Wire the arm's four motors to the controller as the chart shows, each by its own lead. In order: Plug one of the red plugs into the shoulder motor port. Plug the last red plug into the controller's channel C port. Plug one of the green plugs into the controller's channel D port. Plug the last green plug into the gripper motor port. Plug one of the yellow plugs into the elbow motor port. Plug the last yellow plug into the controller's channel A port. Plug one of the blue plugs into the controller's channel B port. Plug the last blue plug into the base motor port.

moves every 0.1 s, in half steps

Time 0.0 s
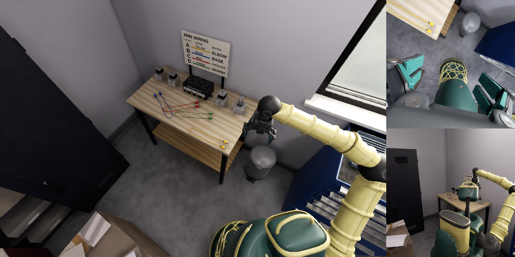C556 R563704370500600500594500465112e664684316

hold
R500496500
R500486500e500486500
R500472500e500472500
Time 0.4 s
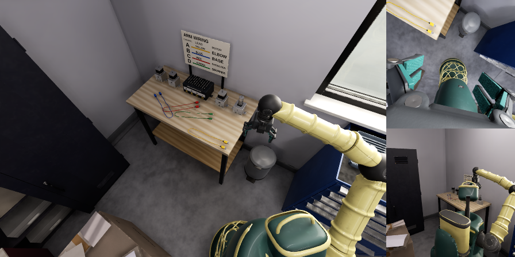C556 R563702370500600500594500465112e664683316

R498462499e500462500
R498452499e498458499
R500448500e497456498
R500454500e498458499
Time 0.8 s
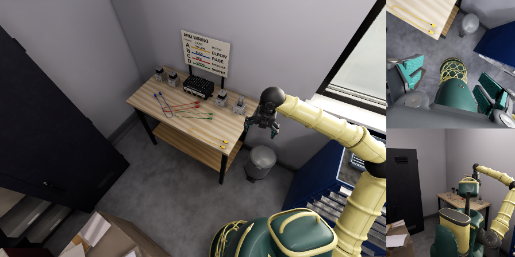C556 R563692370500600500594500465112e663674316

R500460500e500460500
R500462500e500460500
R498464499e500460500
R498462499e500460500
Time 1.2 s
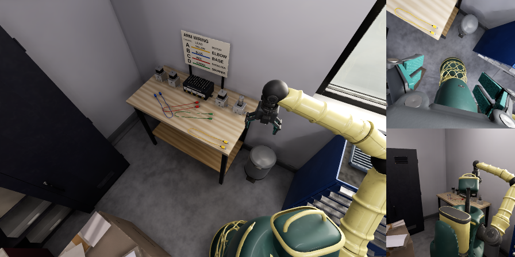C556 R563683370500600500594500465112e663666316

R500460500e500460500
R500462500e502462501
R500460500e502460501
R500456500e500458500
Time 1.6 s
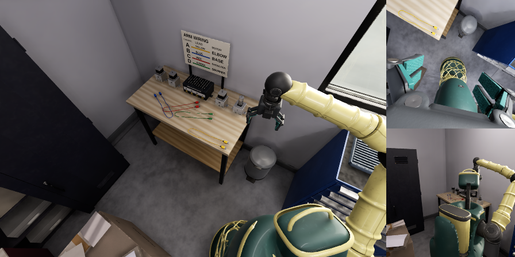C556 R563674370500600500594500465112e663657316

R498458499e500458500
R498464499e502460501
R500474500e503466502
Re504480501
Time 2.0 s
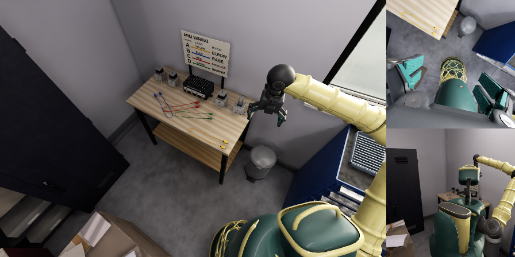C556 R563667369500600500594500465112e664648316

R500496500
hold
hold
hold
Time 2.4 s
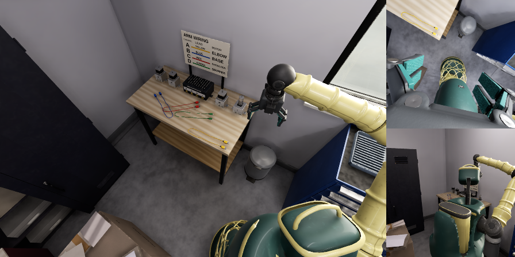C556 R563667369500600500594500465112e664647316

R513508492500500500460
R528518483500500500460
R548528474500502500460
R561540466500504500460
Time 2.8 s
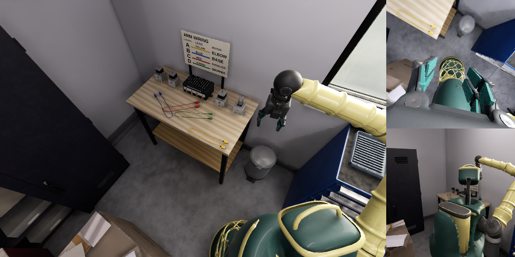C556 R570672365500600500593500464065e671649314

R575552456500510500466
R585560451500516500500
R588560448497522501500
R583558447497528501500
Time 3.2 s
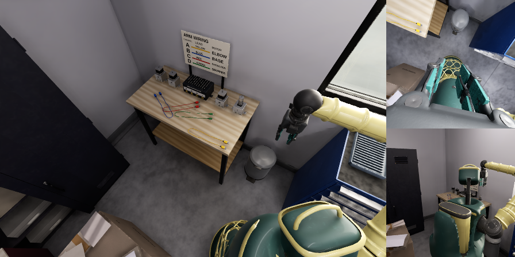C556 R589686355500600500588500452036e692654305

R584560450498530499500
R586560449500532500500
R587556452500532500500
R587554452498530499500
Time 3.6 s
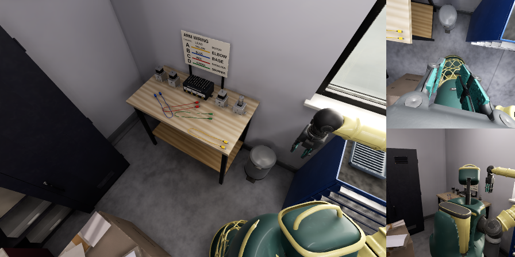C556 R608699344500600501574501432036e710660290

R591558450498530499500
R595562448498530499500
R594562445498530499500
R590560444498530499500
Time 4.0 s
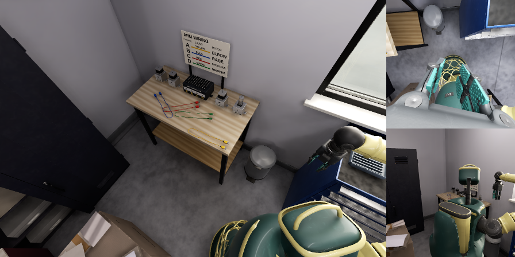C556 R628713332500600500556500417036e727670271

R587558445498530499500
R586558447500528500500
R589562449500522500500e556578408
R589560449498516499500e551584409
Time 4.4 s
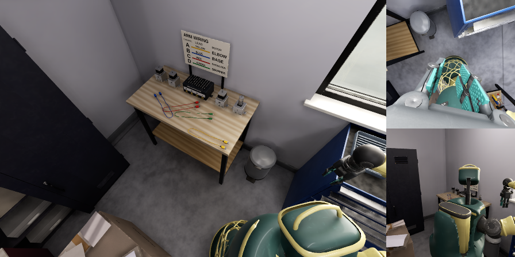C556 R648726320499600501539501408036e741685250

R579552454e538576417
R563542460
R542530470
R526520483
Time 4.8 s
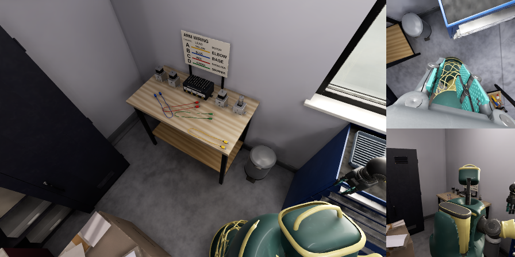C556 R661735312499600500538501407036e748700234

R512510493
hold
hold
hold
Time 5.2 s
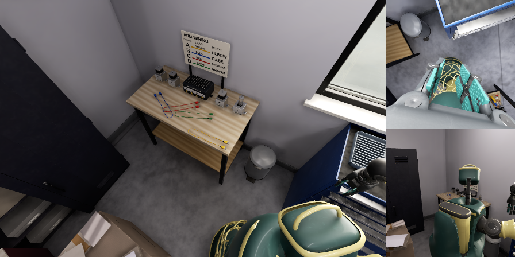C556 R662736312500600500538500407036e748702232

hold
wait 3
B500500502
B500500507
B500500515
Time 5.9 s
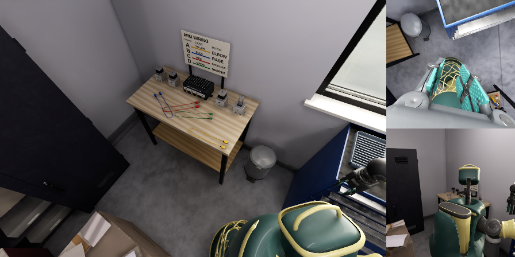C556 R661736312500600500539500408036e748701233

R498500503 B500500523
B500500530
R496498502 B500500538
B500500544
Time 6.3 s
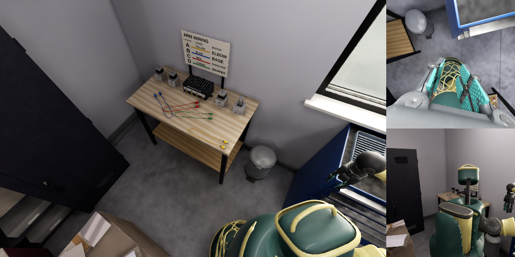C556 R653736321500600500547500412036e748701250

B500500551
B500500558
B500500563
R497500501 B500500568
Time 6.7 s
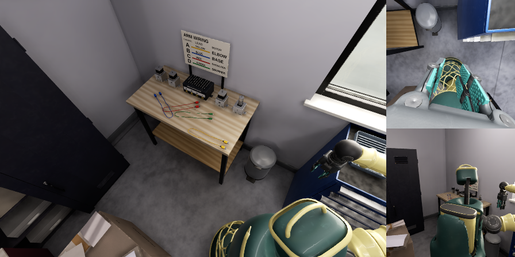C556 R637736335500600500561500421036e742701281

R497500501 B500500572
B500500576
B500500578
B500500581
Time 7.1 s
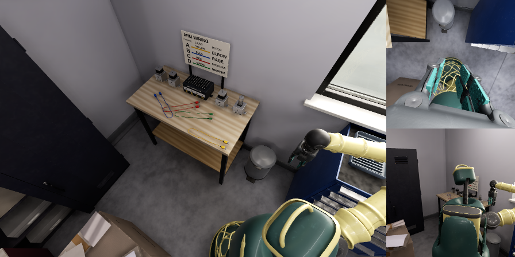C556 R612736349500600500578500437036e727701320

B500500581
B500500582
B500500583
B500500582
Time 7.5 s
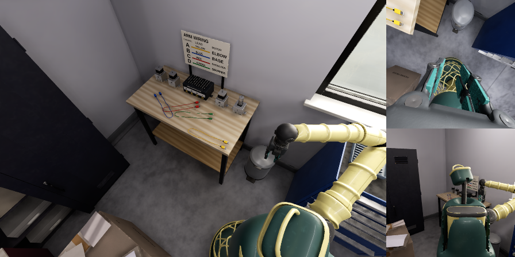C556 R583736357500600500591500458036e701701358

B500500579
B500500578
B500500575
B500500572
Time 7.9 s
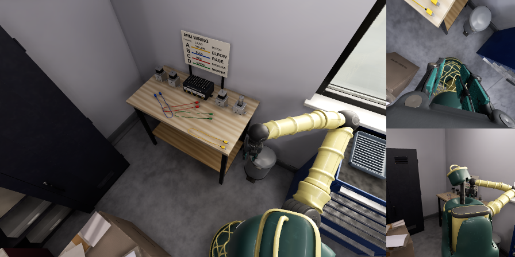C556 R553736358500600500598500481036e668701387

B500500566
B500500561
B500500555
B500500549
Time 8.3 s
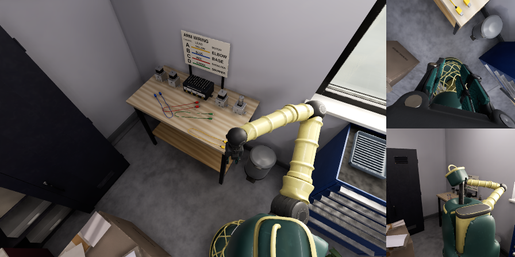C556 R530736353500600500600500500036e637701403

B500500542
B500500535
R503500499 B500500528
B500500520
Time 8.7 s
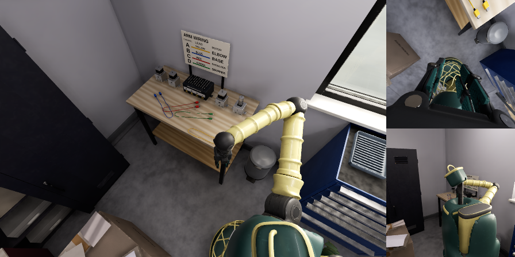C556 R518736348500600500599500511036e618701410

B500500513
hold
B503500501
B507500500
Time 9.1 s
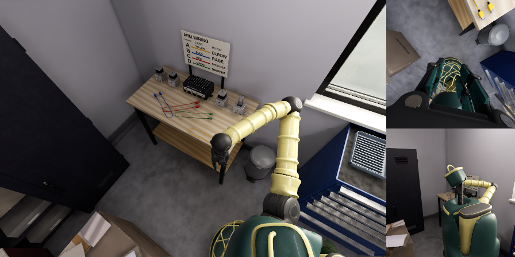C556 R515736347500600500599500513036e614701411

R499500502 B511500500
B515500500
B520500499
B525500499
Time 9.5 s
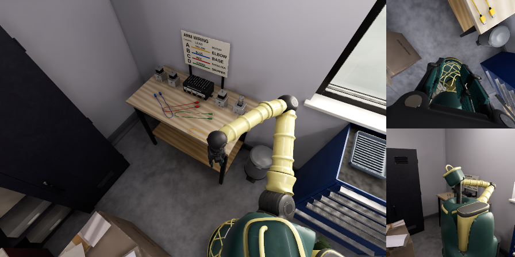C556 R510736351500600500599500513036e609701415

B529500500
B534500501
B537500500
B541500500
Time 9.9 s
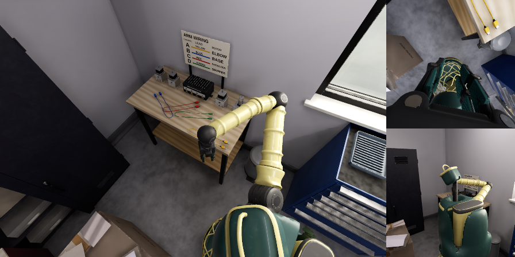C556 R498736360500600500599500513036e597701423

R498500499 B546500501
B549500501
B553500500
B556500500
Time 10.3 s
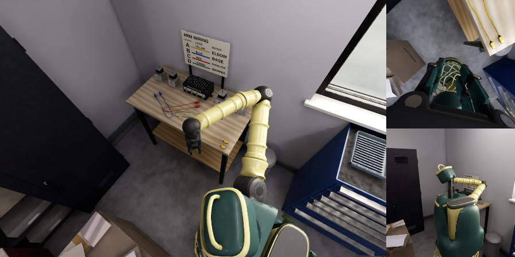C556 R480736372500600500599500513036e579701436

B559500501
B562500501
B565500501
B566500501
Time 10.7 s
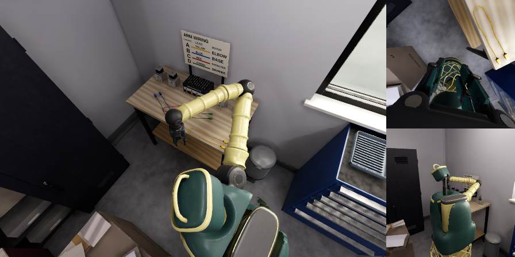C556 R457736387500600500599500514036e556701451

B568500501
B570500501
B571500501
B574500501
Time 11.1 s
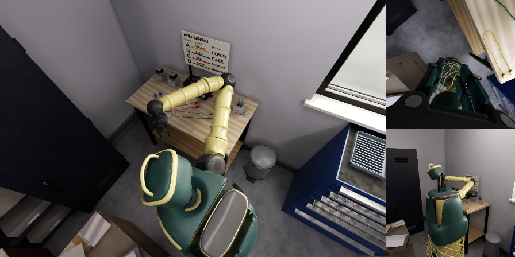C556 R432736404500600500599500514036e531701469

B575500500
B574500501
B575500501
B574500501
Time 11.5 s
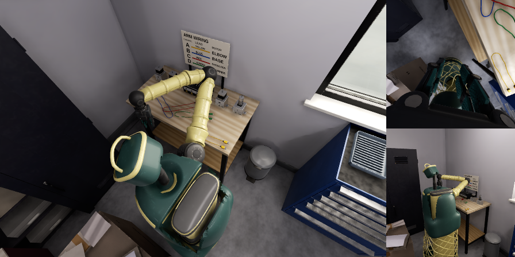C556 R405736423500600500599500514036e503701488

B574500501
B574500501
B573500501
B571500501
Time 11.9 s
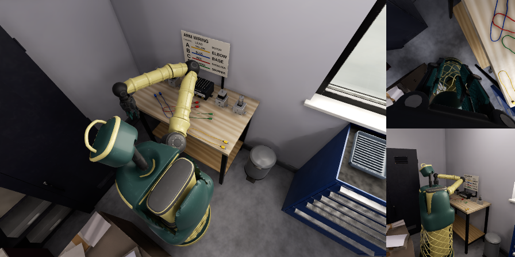C556 R377736441500600500599500514036e476701506

B570500501
B568500500
B566500500
B565500501
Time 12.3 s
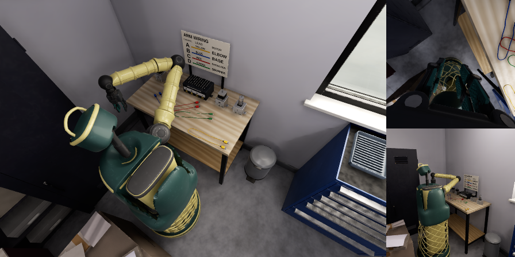C556 R353736458500600500599500514036e451701523

B562500501
B559500501
B556500501
B552500500
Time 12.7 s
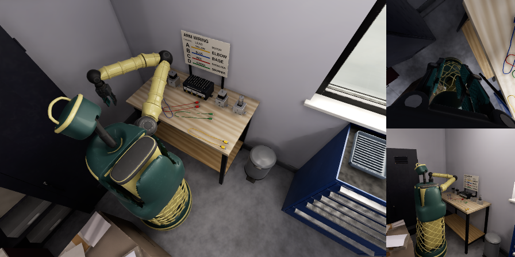C556 R331736473500600500599500515036e429701538

B549500500
B546500501
B542500501
B537500500
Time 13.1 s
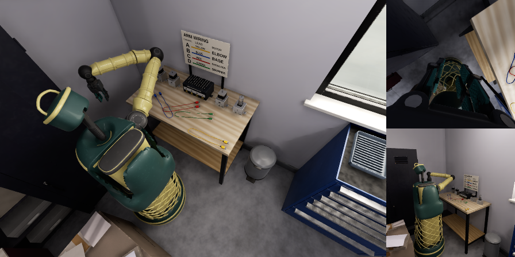C556 R313736484500600500599500515036e412701549

B534500500
B530500500
B525500501
B520500501
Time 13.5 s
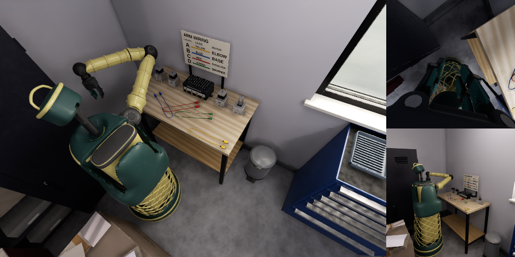C556 R302736491500600500599500515036e401701557

B515500500
B512500500
B507500500
B502500499
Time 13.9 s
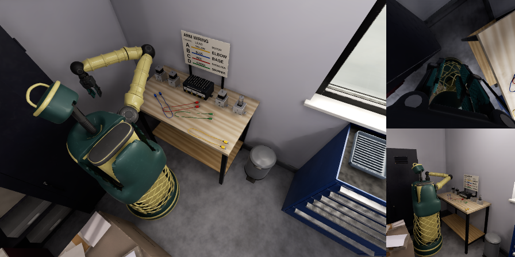C556 R298736494500600500599500515036e396701560

B500500495
B500500489
B500500482
B500500475
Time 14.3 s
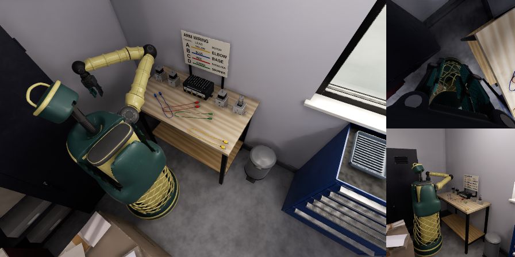C556 R301736496500600500599500512036e401701558

R503498499500502500500 B499500469
B499500463
B500500456
R500500500 B500500451
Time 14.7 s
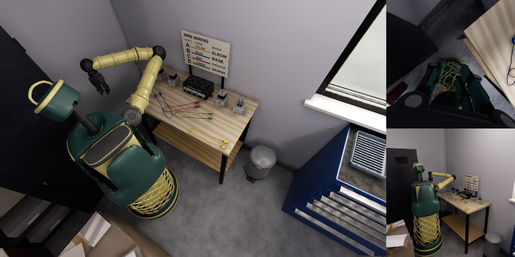C556 R314736500500600500600500500036e421701552

B500500445
B500500440
B500500436
B500500431
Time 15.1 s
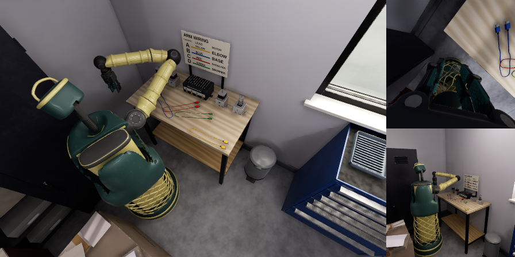C556 R336736505500600500598500482036e450701536

R501500498 B500500428
B500500425
B500500422
B500500419
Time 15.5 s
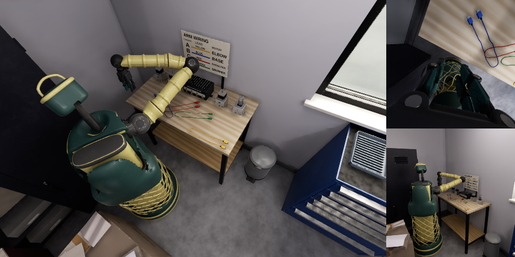C556 R365736505500600500592500460036e482702509

B500500417
B500500416
B500500416
B500500416
